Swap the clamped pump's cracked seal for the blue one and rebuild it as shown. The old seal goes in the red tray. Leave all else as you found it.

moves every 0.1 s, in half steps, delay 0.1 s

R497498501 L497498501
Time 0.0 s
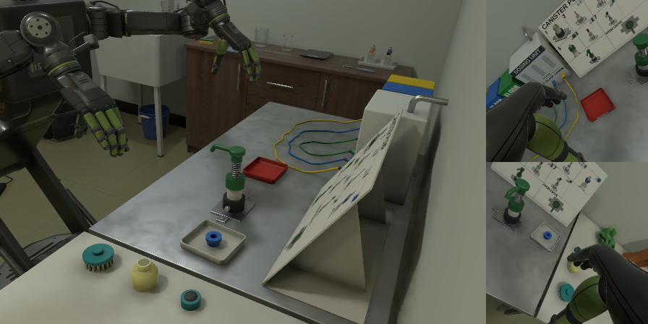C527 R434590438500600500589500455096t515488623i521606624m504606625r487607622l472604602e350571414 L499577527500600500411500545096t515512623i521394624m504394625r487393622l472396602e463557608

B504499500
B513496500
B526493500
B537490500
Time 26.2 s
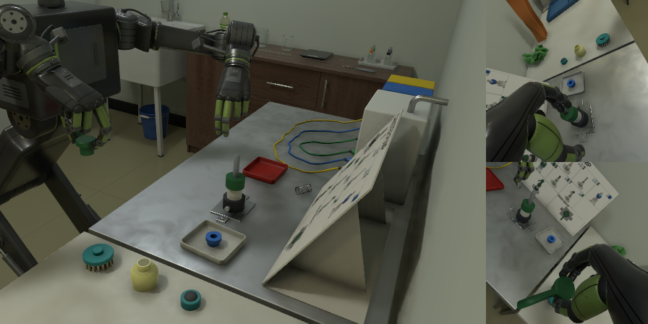C527 R431585428499600500598501479031t516523624i524567625m506569625r490543556l478542551e352563387 L496595479500600500516500599060t515491624i524416626m507416625r490460566l479461559e493568573

L514490467500534500500e507492443
Rt501518496 L514494467501534498500e504498438
L514498465500534500500e502498433
L515496463498534499500e500490432
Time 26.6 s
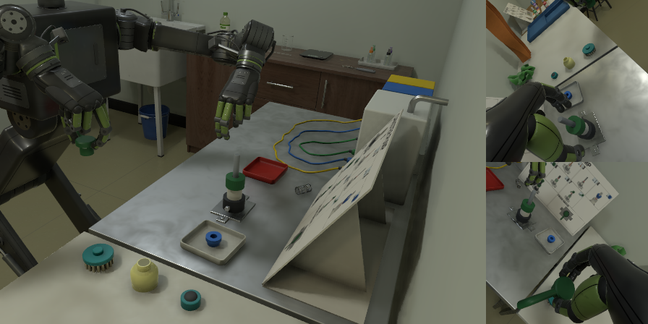C527 R431585428499600500598501479031t516523624i524567625m506569625r490543556l478542551e352563387 L500593469499600500545500589060t515491624i524416626m507416625r490460566l479461559e494567560

L514498465498536499500
L514500467501536498500
L512506466501534498500
L507522473498532499500
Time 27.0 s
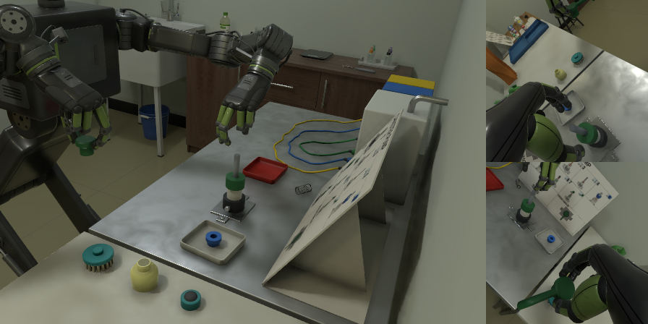C527 R431585428499600500598501479031t516523624i524567625m506569625r490543556l478542551e352563387 L503594462500600500565500576060t515491624i524416626m507416625r490460566l479461559e492564544

L506538483498528499500
L505554493501522498500
L500564500501518498500
L497566501500512500500
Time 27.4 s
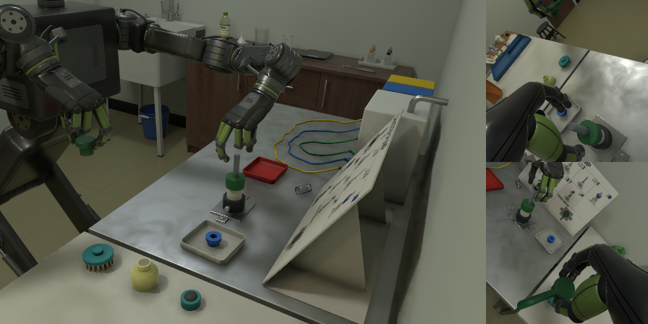C527 R431585428499600500598501479031t516523624i524567625m506569625r490543556l478542551e352563387 L504606459500600500577500563060t515491624i524416626m507416625r490460566l479461559e489568536

L497560501
L497548503
L499534504
L499516504
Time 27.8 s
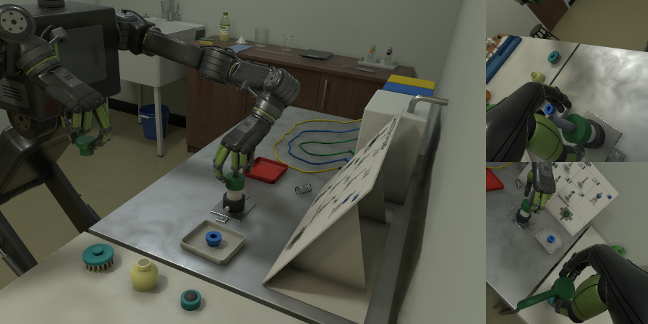C527 R431585428499600500598501479031t516523624i524567625m506569625r490543556l478542551e352563387 L503617459500600500579500562060t515491624i524416626m507416625r490460566l479461559e487574535

hold
hold
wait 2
L501502503t500495500i500501500m499501500
L503508503t500487500i500505500m499505500r500500498l500499499
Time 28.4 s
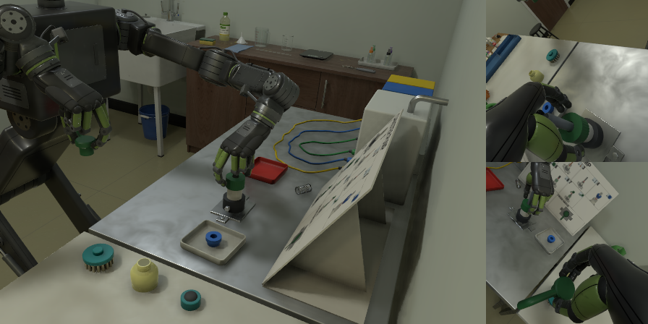C527 R431585428499600500598501479031t516523624i524567625m506569625r490543556l478542551e352563387 L504618459500600500579500562059t515490624i524416626m507416625r490460566l479461559e487574535

L502512505t500494500i500502500m500502500r499500500l500499500
L501510504t500489499i500506500m500506500r500499498l500499499
L501504503t500505500i500500499m500500501r500500501l500500501
L499500502t500506500i500499499
